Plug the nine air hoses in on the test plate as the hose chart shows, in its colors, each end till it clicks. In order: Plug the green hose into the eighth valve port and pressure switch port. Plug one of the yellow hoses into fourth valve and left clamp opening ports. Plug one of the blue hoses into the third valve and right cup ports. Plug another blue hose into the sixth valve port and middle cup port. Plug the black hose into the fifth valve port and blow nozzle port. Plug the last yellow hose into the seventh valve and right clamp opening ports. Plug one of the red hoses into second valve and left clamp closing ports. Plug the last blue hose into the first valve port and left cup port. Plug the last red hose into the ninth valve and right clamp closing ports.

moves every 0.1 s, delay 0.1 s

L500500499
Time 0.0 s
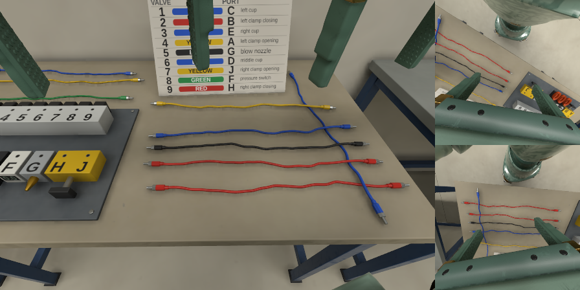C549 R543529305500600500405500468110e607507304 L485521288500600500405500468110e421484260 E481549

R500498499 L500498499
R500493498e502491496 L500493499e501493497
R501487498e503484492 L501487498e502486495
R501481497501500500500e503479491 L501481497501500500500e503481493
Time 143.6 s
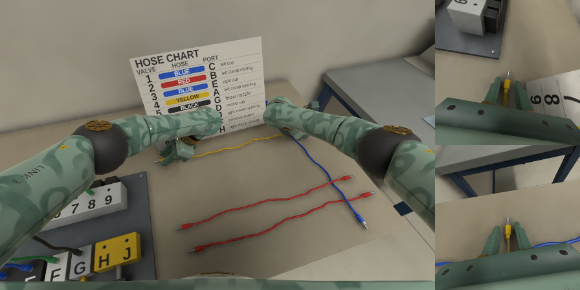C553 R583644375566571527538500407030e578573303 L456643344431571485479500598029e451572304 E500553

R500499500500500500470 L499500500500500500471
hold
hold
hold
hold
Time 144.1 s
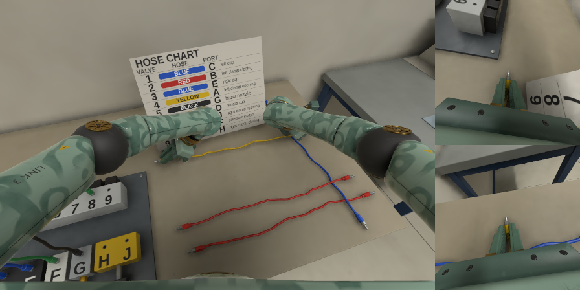C553 R583644375566571526538500407011e578573303 L456643344431571485479500598011e451572304 E500553

hold
R499488498500500501500 L500487500500501499500
R498477496500500503500 L500474501501503497500
R497474491500499506500 L499467502504505494500
R494475486500499510500 L498467502505508491500
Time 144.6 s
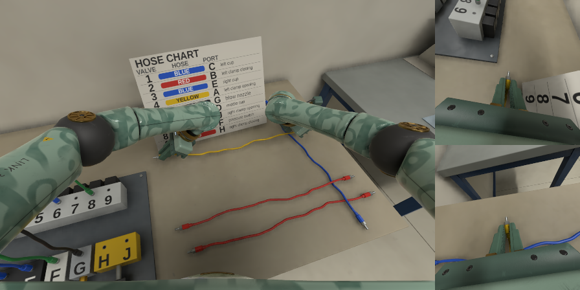C553 R582637373562574527539502408011e586570302 L456634345434574491484498599011e441565307 E500553

R493480484499499512500 L497471503505509488500
R492486482499499513500 L498475503505509487500
R490491481499499513500 L498479503505510487500
R489494481499499514500 L499481503504510487500
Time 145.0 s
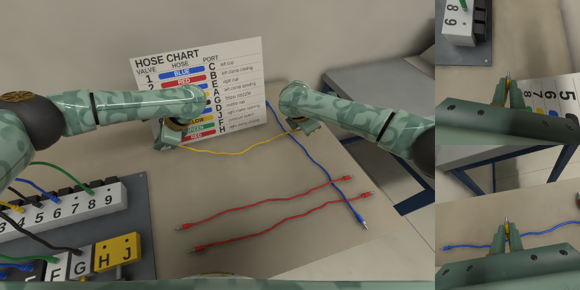C553 R578630365544585528539510409011e600567297 L455622346451587508500491600011e423558307 E500553

R488496480498499515500e522494489 L499482504503510487500
R488497479498500515500 L499483504503509486500
R487497478498500515500 L499483503502509486500
R486497478498500515500 L499483503501510486500
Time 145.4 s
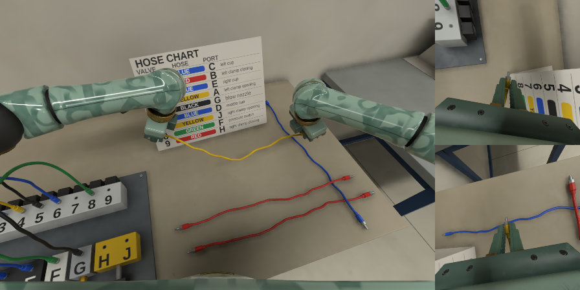C553 R573629357527593527538515409011e609565292 L455616348469594516510486599011e410557303 E500553

R485497477498500516500 L499483503499510486500
R484497477498500516500 L499483503498509486500
R483496477498501516500 L499482502497509486500
R483496477497501516500 L499483502497508487500
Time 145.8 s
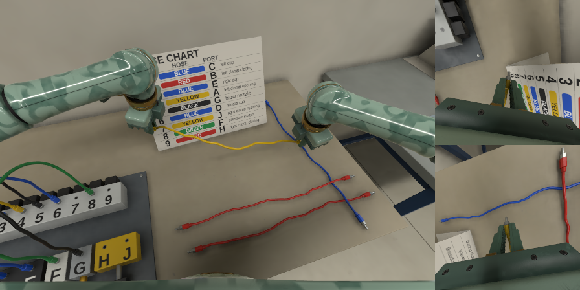C553 R566627347505597524533521408011e616565285 L454609349492598517522485597011e401557298 E500553

R489497485498500510500 L499489501498505491500
L500496500
L500499500
hold
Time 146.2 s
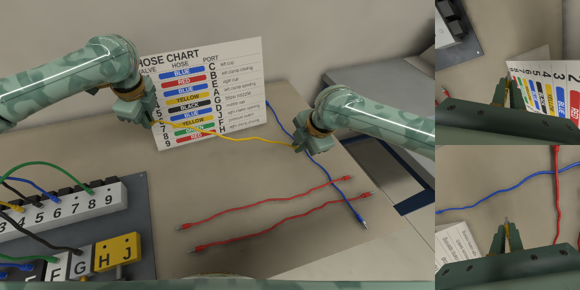C553 R563626344496597523531523408011e619565283 L454606350501599515525485596011e398556296 E500553

hold
hold
B499503499
R500499500 B497508498
B495514497
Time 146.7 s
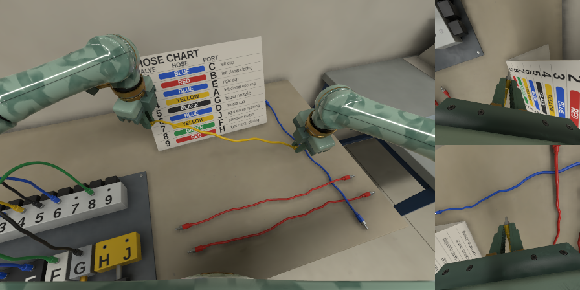C553 R563627343496597522531523408011e618565282 L454606350500599515525485596011e398556296 E500553

B492521495
B490527494
B489531493
B487536492
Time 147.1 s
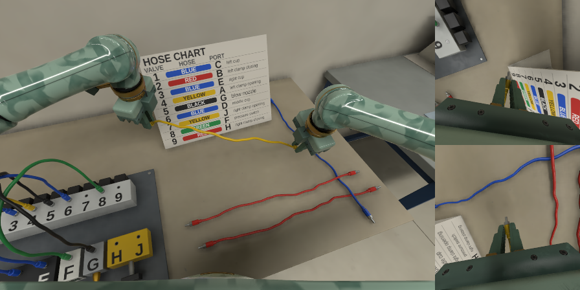C553 R563626344496597523531523408011e617565282 L454606350500599515525485596011e397556296 E500553

B486540491
B485543490
B483546489
B482548489
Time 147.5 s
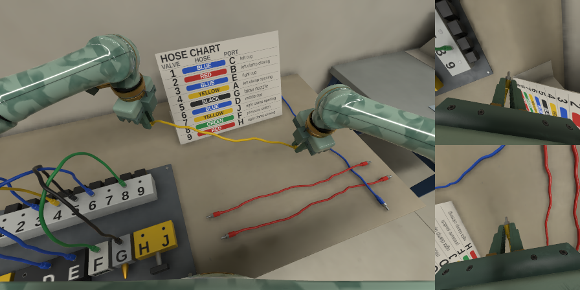C553 R563626344496597523531523408011e616565281 L454606350500599515525485596011e396556296 E500553

B483549489
B483549489
B482549488
B483547489
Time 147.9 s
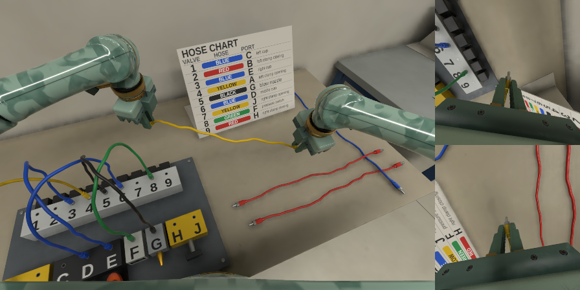C553 R563626344496597523531523408011e617565281 L454606350500599515525485596011e396556296 E500553

B484545490
B485542490
B486539491
B488534492
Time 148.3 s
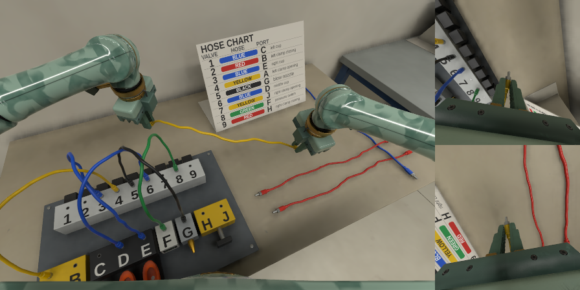C553 R563626344496597523531523408011e619565283 L454606350500599515525485596011e399556296 E500553

B489529493
B491524495
B493518496
B496512497
